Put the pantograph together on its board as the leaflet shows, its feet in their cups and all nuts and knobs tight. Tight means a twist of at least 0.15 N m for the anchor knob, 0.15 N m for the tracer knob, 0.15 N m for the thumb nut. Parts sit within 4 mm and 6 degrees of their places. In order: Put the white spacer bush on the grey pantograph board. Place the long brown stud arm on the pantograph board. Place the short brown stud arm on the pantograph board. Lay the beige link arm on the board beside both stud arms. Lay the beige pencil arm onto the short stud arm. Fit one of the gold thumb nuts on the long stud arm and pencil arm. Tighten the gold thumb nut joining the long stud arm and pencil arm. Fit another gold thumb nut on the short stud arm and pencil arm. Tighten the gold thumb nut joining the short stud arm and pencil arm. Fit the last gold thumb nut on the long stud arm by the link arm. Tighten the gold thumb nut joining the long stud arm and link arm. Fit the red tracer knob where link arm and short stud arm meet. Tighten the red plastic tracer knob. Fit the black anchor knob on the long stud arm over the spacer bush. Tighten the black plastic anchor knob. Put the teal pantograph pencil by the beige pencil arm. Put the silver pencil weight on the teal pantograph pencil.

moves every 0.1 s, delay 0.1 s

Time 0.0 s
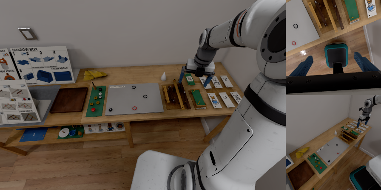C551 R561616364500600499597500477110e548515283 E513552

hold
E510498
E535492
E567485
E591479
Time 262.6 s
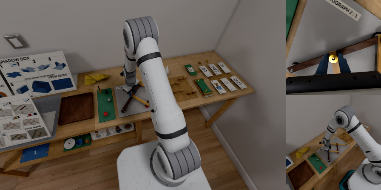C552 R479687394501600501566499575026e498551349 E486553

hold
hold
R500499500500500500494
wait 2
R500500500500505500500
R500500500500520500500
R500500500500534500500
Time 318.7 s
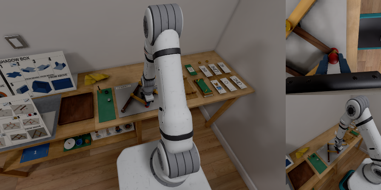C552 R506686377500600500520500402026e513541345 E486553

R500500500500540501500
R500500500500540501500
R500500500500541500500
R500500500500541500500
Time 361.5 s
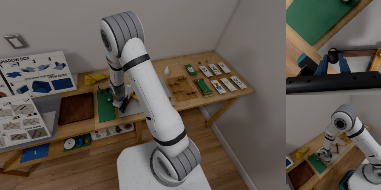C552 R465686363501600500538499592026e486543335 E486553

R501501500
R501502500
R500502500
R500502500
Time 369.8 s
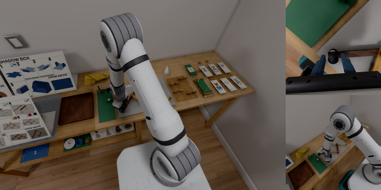C552 R465687363501600500540500592041e485544336 E486553

R501500499500500500500
hold
R500500500
hold
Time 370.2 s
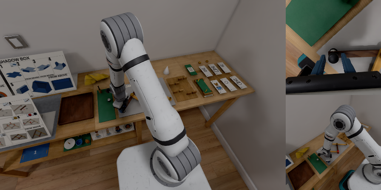C552 R465687363501600500539500592041e485544336 E486553

hold
R500500500500500500494
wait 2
R500500500500500500494
hold
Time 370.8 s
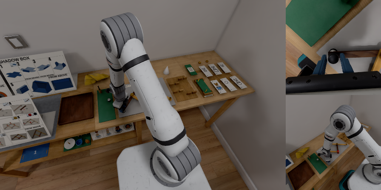C552 R465687363501600500539500592031e485544336 E486553

R500499500500500500494
hold
R500499500500500500494
hold
R500499500500500500494
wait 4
R500499500500504500500
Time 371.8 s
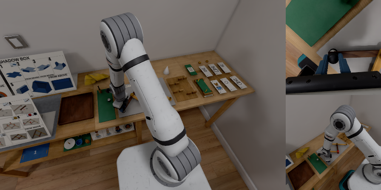C552 R465688363501600500539500592026e485544336 E486553

R500499500500518500500
R500499500500532500500
R500499500500539500500
R500499500500541500500
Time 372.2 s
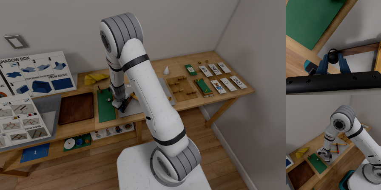C552 R465688363501600500560500580026e485544336 E486553

R500499500500541500500
R500499500500540500500
R500499500500540500500
R500499500500540500500
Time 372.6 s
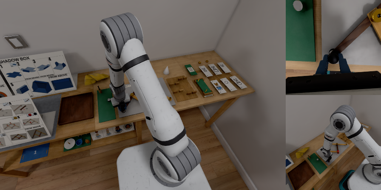C552 R464688364501600499595500532026e485544336 E486553

R500499500500540500500
R500499500500541500500
R500499500500541500500
R500499500500540500500
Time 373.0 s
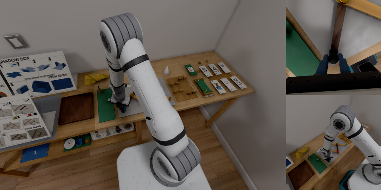C552 R464688364500600499596499473026e485544336 E486553

R500499500500540500500
R500499500500541500500
R500499500500541501500
R500499500500540501500
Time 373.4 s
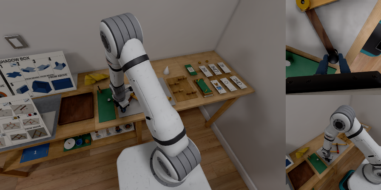C552 R464688365500600499564499423026e485544336 E486553

R500499500500540500500
R500499500500540500500
R500499500500540500500
R500499500500540500500
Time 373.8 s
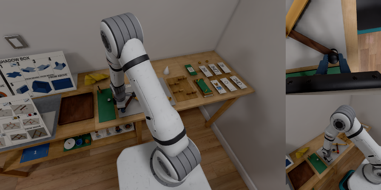C552 R464688365499600499510499400026e485544336 E486553

R500499500500537500500
R500499500500522500500
R500499500500508500500
hold
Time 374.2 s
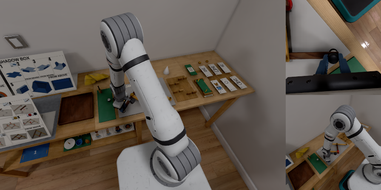C552 R465688365498600500462499407026e485544336 E486553

hold
R500500500500500500515
hold
hold
hold
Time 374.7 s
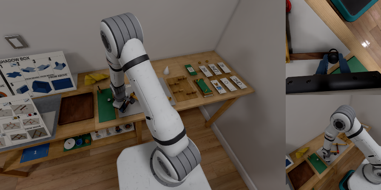C552 R465688365498600500461500408028e485544336 E486553

hold
hold
hold
R500500500500494500500
R500500500500473500500
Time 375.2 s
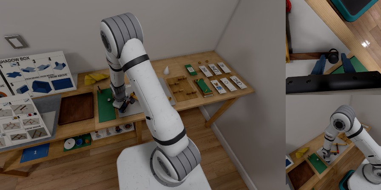C552 R465688365498600500461499408041e485544336 E486553

R500499499500451500500
R501499499500441500500
R501500500500439500500
R500500500500439500500
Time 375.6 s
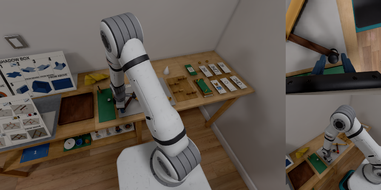C552 R464688365499600499520500402041e485544336 E486553

R500500500500440500500
R500500500500440500500
R500500500500439500500
R500500500500439500500
